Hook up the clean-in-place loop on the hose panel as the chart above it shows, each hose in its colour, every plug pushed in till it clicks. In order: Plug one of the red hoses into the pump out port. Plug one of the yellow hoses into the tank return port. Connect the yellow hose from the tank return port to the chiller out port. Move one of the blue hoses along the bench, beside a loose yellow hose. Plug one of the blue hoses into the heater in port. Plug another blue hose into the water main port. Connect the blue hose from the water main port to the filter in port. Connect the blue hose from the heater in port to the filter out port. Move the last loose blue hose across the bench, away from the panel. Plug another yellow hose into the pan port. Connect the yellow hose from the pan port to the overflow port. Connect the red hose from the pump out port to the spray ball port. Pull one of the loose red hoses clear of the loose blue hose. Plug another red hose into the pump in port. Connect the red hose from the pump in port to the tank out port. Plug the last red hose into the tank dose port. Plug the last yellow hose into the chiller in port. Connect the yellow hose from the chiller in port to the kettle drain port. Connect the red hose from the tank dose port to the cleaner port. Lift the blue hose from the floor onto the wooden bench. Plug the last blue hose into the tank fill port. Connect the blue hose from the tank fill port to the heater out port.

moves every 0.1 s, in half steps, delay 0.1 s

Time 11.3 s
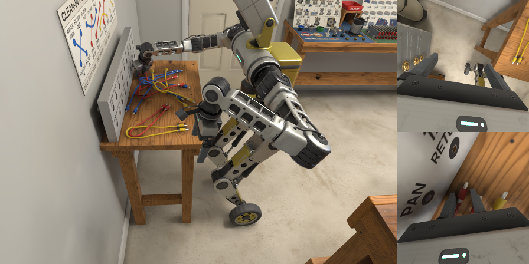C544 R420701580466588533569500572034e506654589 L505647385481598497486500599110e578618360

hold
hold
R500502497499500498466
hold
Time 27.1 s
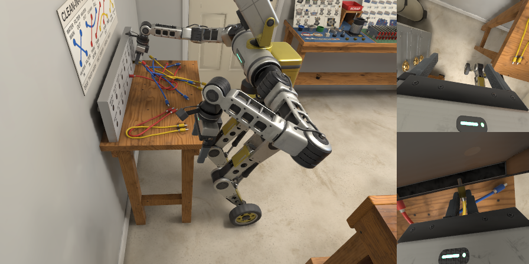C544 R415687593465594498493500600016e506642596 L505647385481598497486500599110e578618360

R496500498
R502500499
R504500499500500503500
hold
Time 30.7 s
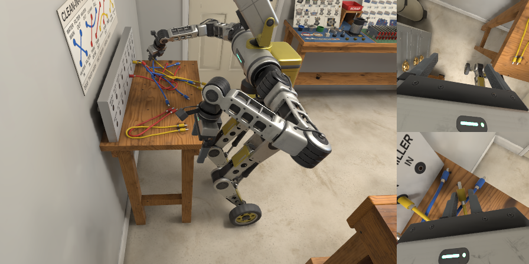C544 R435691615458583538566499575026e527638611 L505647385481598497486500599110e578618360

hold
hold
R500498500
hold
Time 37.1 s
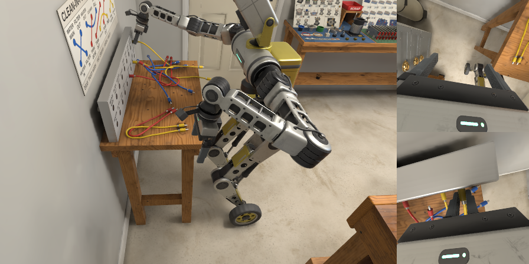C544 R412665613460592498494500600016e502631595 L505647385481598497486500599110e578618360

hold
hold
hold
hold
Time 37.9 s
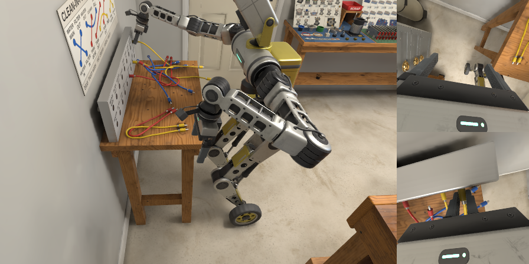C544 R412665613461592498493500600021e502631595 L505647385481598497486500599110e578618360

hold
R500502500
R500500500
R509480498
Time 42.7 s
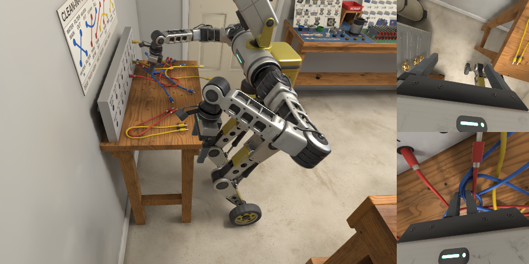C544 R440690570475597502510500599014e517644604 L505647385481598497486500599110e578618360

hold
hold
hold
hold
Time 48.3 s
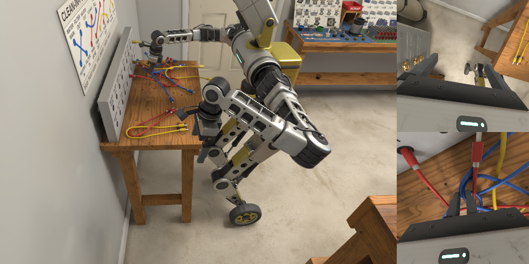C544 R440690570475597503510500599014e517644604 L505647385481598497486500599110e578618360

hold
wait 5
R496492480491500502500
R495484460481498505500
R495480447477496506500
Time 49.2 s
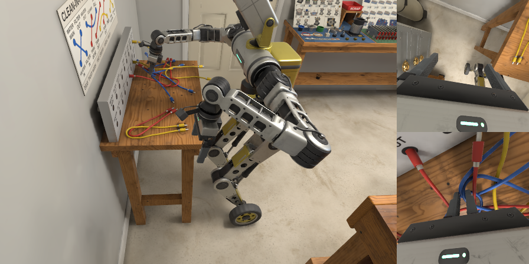C544 R440689566473596496510507599014e517644603 L505647385481598497486500599110e578618360

R496480444475496507500
R495484437478494508500
R495486434479492507500
R495488431479490507500
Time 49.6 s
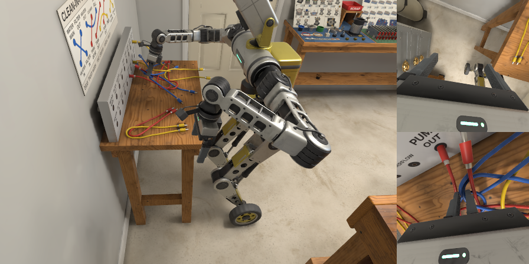C544 R439685553469593481505522597014e516646602 L505647385481598497486500599110e578618360

R495492431481488505500
R498496432483490504500
R501496432485490504500
R504496429488492505500
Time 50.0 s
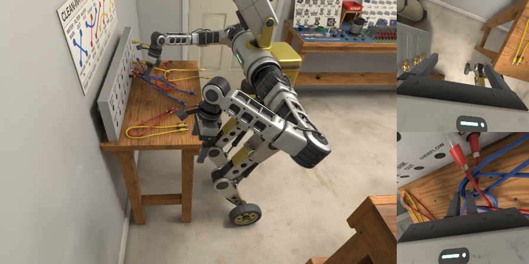C544 R438684539468589468497533594014e513650598 L505647385481598497486500599110e578618360

R504496429491494502500
R505496431
R507496432497498500500
R508496434
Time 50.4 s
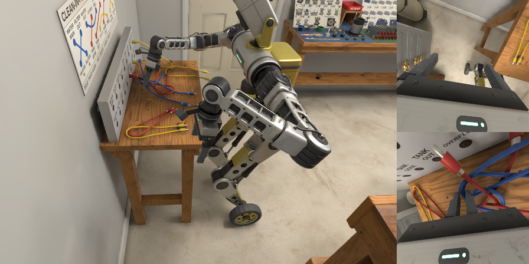C544 R439683525468588464495536593014e508653592 L505647385481598497486500599110e578618360

R508498434
R506498435
R504498442e479504468
R502498465
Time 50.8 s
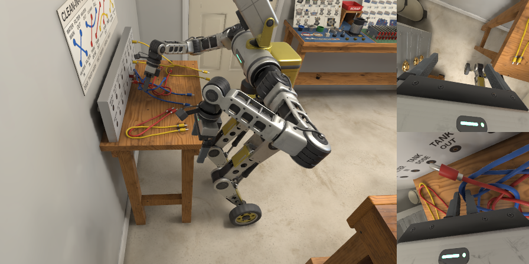C544 R440682512468588464495536593014e503655584 L505647385481598497486500599110e578618360

R501500486
hold
hold
hold
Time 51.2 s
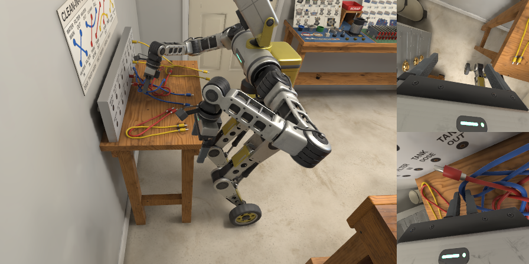C544 R440682510468588464495536593014e502655583 L505647385481598497486500599110e578618360

hold
hold
hold
hold
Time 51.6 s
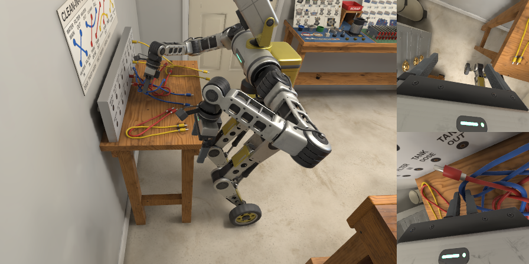C544 R440682510468588464495536593014e502655583 L505647385481598497486500599110e578618360

hold
hold
hold
hold
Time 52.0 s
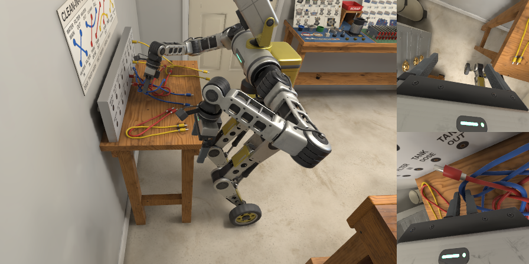C544 R440682510468588464495536593014e502655583 L505647385481598497486500599110e578618360

hold
hold
hold
hold
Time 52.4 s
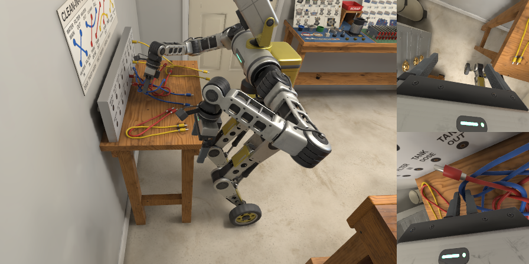C544 R440682510468588464495536593014e502655583 L505647385481598497486500599110e578618360

hold
hold
hold
hold
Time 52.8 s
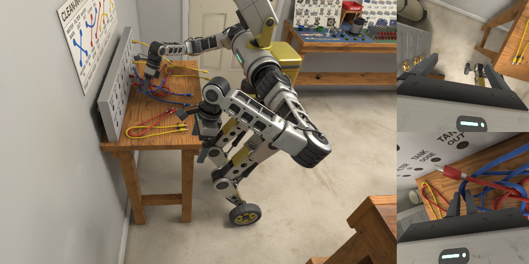C544 R440682510468588464495536593014e502655583 L505647385481598497486500599110e578618360

hold
hold
hold
hold
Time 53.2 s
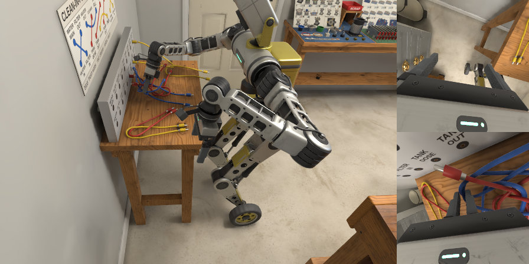C544 R440682510468588464495536593014e502655583 L505647385481598497486500599110e578618360

hold
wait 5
R502498475498498501500
R506494451498496501500
R509492441498494501500
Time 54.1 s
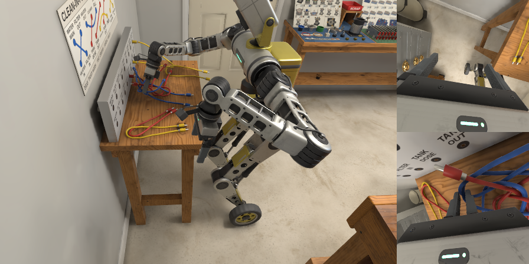C544 R441682507468587464494537593014e500656580 L505647385481598497486500599110e578618360

R511492444
R511492444497496500500
R513492443497494500500
R511494441498494501500
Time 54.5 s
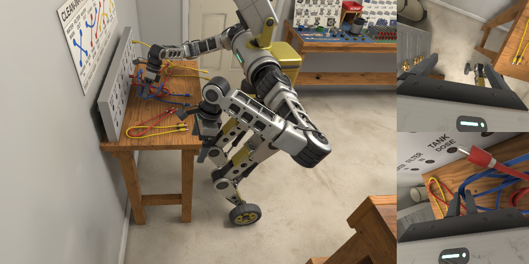C544 R443680495469587462491537592014e496656572 L505647385481598497486500599110e578618360

R511496441498494501500
R511494441
R510494443498496501500
R508494444498494501500
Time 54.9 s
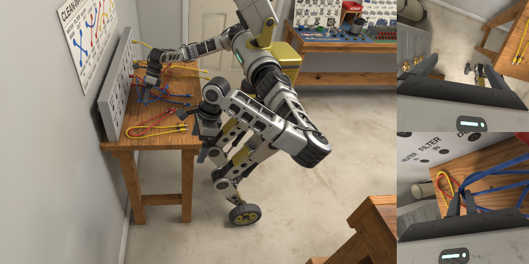C544 R445679483470587461488537592014e493657563 L505647385481598497486500599110e578618360

R507492442
R508490444500494500500
R508488444
R508488444497494500500
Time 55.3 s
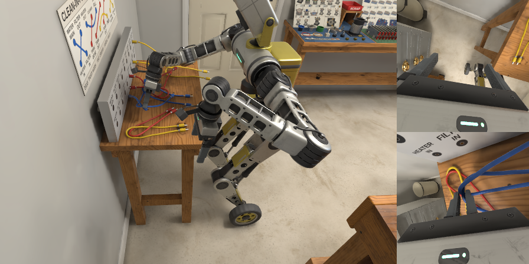C544 R447678472472587461486537592014e490656553 L505647385481598497486500599110e578618360

R510488446
R510486446498494501500e490486462
R511486447
R512488451500496500500
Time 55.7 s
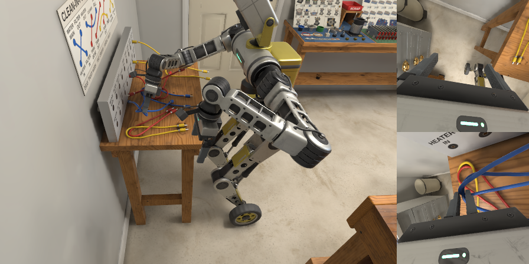C544 R449675460473587459483538591014e488653544 L505647385481598497486500599110e578618360

R510488456498496501500
R509490454498494501500
R510492453
R510492453501496502500
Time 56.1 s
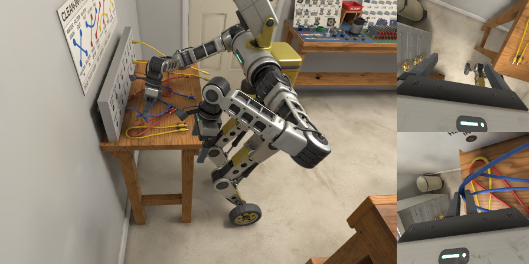C544 R451673450474587458480538590013e488651535 L505647385481598497486500599110e578618360

R510492456501496502500
R506492472
hold
hold
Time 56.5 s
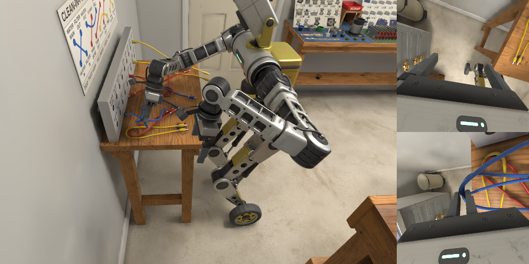C544 R452671442475587458478537590013e488649529 L505647385481598497486500599110e578618360

hold
hold
hold
hold
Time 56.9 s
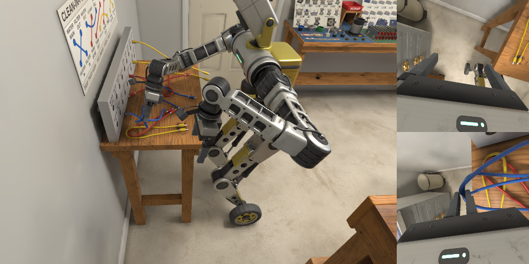C544 R452671443475587458478537590013e488649530 L505647385481598497486500599110e578618360

hold
hold
hold
hold
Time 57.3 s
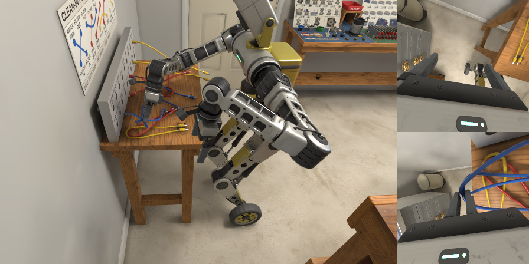C544 R452671443475587458478537590013e488649530 L505647385481598497486500599110e578618360

hold
hold
hold
hold
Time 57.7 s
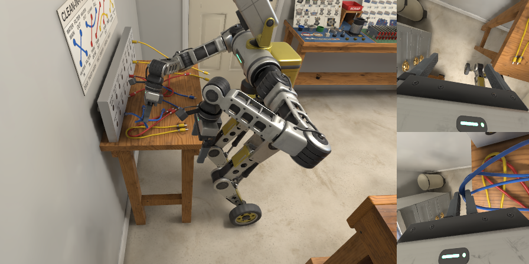C544 R452671443475587458478537590013e488649530 L505647385481598497486500599110e578618360

hold
hold
hold
hold
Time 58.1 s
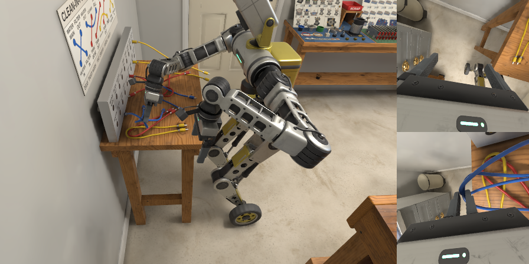C544 R452671443475587458478537590013e488649530 L505647385481598497486500599110e578618360

hold
hold
hold
hold
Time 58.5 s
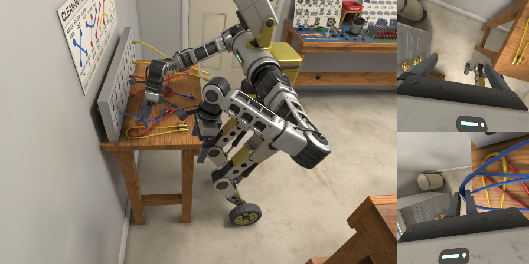C544 R452671443475587458478537590013e488649530 L505647385481598497486500599110e578618360

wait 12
R525510505504488502500
R552522509510478502500
R571530511514472504500
R580532512515470506500
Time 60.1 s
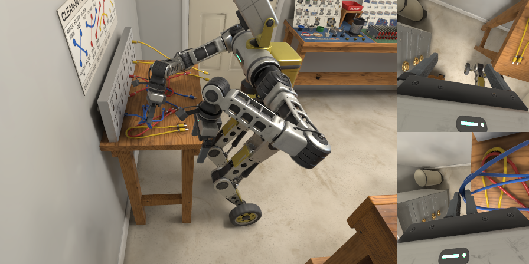C544 R460674444478589459469533589013e489652532 L505647385481598497486500599110e578618360

R584532514516470507500e503512513
R580530515515470509500
R570534513515472509500
R561538512515476509500
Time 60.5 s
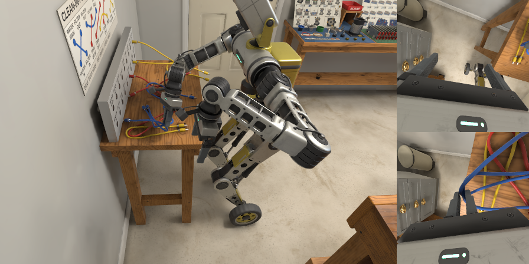C544 R477681447481591465448521583013e490655534 L505647385481598497486500599110e578618360

R552540509515478509500
R543540509512482508500
R538540508510484510500
R534540510510486510500
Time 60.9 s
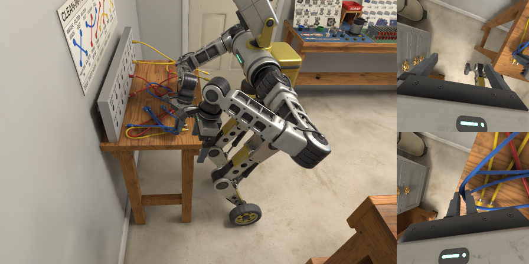C544 R487690449479593470436510576014e491658534 L505647385481598497486500599110e578618360

R532538510510486510500
R529534510509488508500
R518524509
R504512505504498499500
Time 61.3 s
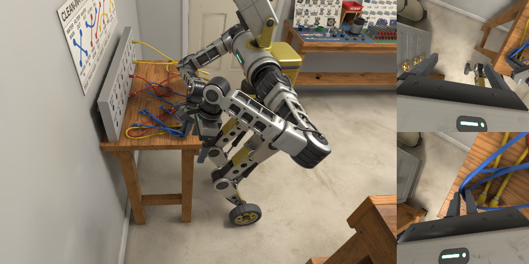C544 R494697450476593474428501570014e493660534 L505647385481598497486500599110e578618360

hold
hold
R497506505503504500516
R496506508
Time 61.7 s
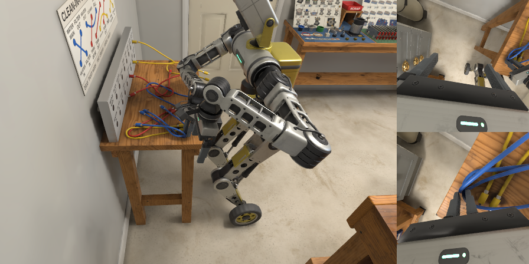C544 R495697450476594474428501569015e493660533 L505647385481598497486500599110e578618360

hold
R500494503
R506472508
R510448515500504500500
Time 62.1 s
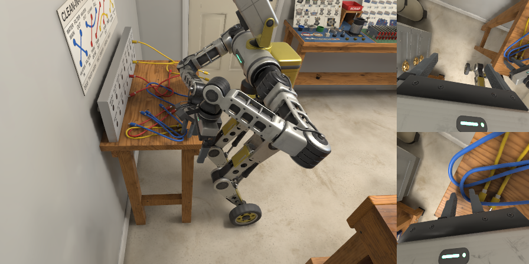C544 R495697451476594475429500570030e492659534 L505647385481598497486500599110e578618360

R495438519498518501500
R472442523498536504504e486472499
R451456525497552505500e476454502
R441470525495560507497e470438504
